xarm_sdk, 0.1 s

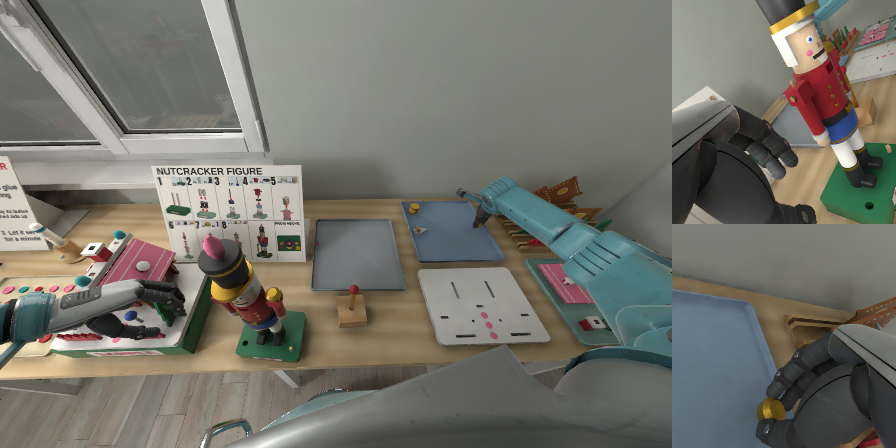R 477 -637 51, -1 0 -100, 40 -91 0, 18, tips 15 30 124, 24 63 125, 6 63 125. L 335 239 203, -10 -35 -93, -50 83 -26, 36, tips 15 -22 124, 24 -72 125, 6 -72 126. Base. Head -16 48. Camera 112 -22 623, 64 -18 -74, -28 -96 0
right.set_servo_cartesian([476.6, -637.0, 51.2, -179.9, 0.3, 23.9])
right.set_gripper_position(157)
right.move_thumb(15.3, 30.2, 124.1)
right.move_index(23.5, 63.0, 124.9)
right.move_middle(6.5, 62.8, 125.1)
left.set_servo_cartesian([335.1, 238.6, 202.8, -164.6, -14.7, -152.9])
left.set_gripper_position(316)
left.move_thumb(14.6, -21.7, 124.1)
left.move_index(24.0, -72.5, 125.2)
left.move_middle(6.4, -72.3, 125.8)
base.move(0.0, 0.0, 0.0)
head.move(-16.0, 48.1)

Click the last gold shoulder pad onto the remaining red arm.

right.set_servo_cartesian([476.5, -607.7, 78.2, -179.2, 0.3, 33.9])
right.set_gripper_position(24)
right.move_thumb(16.0, 41.9, 121.2)
right.move_index(22.5, 57.1, 123.0)
right.move_middle(6.3, 56.9, 123.0)
left.set_servo_cartesian([334.5, 238.9, 202.9, -164.5, -14.7, -152.9])
left.move_thumb(14.7, -21.7, 124.1)
